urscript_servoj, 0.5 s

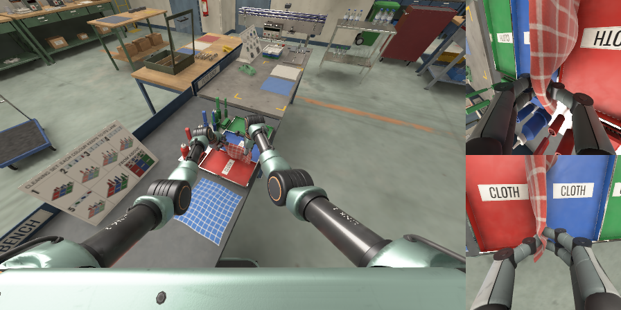R joints 48 -15 40 -10 -80 36, 668 -82 115, 16 3 -99, 90 -42 13, 0, tips 0 -8 144, 12 6 145, -12 7 145. L joints 42 -11 42 8 -51 -25, 736 61 105, 52 -29 -80, -72 35 -60, 0, tips 0 8 145, 12 -7 145, -12 -7 146. Torso joints 860. Base. Head 0 52. Camera 131 0 774, 61 0 -79, 0 -100 0
servoj([0.8319, -0.2591, 0.7059, -0.1762, -1.3894, 0.6312]) # right
rq_move(255) # right
set_thumb([0.000, -0.008, 0.144]) # right
set_index([0.012, 0.006, 0.145]) # right
set_middle([-0.012, 0.007, 0.145]) # right
servoj([0.7331, -0.1900, 0.7286, 0.1406, -0.8818, -0.4304]) # left
rq_move(255) # left
set_thumb([0.000, 0.008, 0.145]) # left
set_index([0.012, -0.007, 0.145]) # left
set_middle([-0.012, -0.007, 0.146]) # left
set_torso([0.860])
set_base([0.000, 0.000, 0.0000])
set_head([-0.0010, 0.9082])

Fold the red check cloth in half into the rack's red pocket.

servoj([0.7408, -0.2680, 0.7544, -0.1412, -1.3831, 0.6272]) # right
set_thumb([0.000, -0.006, 0.144]) # right
set_index([0.012, 0.005, 0.144]) # right
set_middle([-0.012, 0.004, 0.144]) # right
servoj([0.7169, -0.1770, 0.7066, 0.1181, -0.9566, -0.4169]) # left
set_thumb([0.000, 0.005, 0.144]) # left
set_index([0.012, -0.004, 0.144]) # left
set_middle([-0.012, -0.004, 0.145]) # left
set_base([0.000, 0.000, -0.0006])
set_head([-0.0009, 0.9104])
